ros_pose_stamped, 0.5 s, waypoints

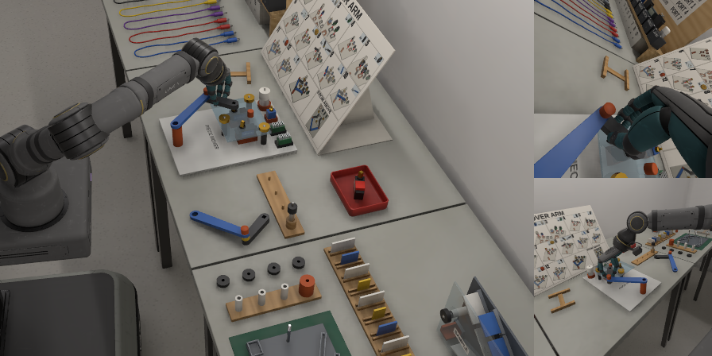R 495 162 70, 0 0 -100, 55 83 0, 12, tips 13 26 104, 18 50 105, 4 50 105. Camera 353 -1159 1134, 14 69 -71, 99 -16 4
pose: {position: {x: 0.4950, y: 0.1617, z: 0.0697}, orientation: {x: 0.290, y: 0.957, z: 0.000, w: 0.002}}
gripper: {position: 0.0119}
thumb: {thumb_x: 0.0129, thumb_y: 0.0256, thumb_z: 0.1038}
index: {index_x: 0.0176, index_y: 0.0500, index_z: 0.1050}
middle: {middle_x: 0.0035, middle_y: 0.0502, middle_z: 0.1053}

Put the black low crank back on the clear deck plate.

pose: {position: {x: 0.4941, y: 0.1613, z: 0.0653}, orientation: {x: 0.290, y: 0.957, z: 0.000, w: 0.002}}
gripper: {position: 0.0005}
thumb: {thumb_x: 0.0174, thumb_y: 0.0545, thumb_z: 0.0899}
index: {index_x: 0.0164, index_y: 0.0300, index_z: 0.0957}
middle: {middle_x: 0.0043, middle_y: 0.0391, middle_z: 0.0997}
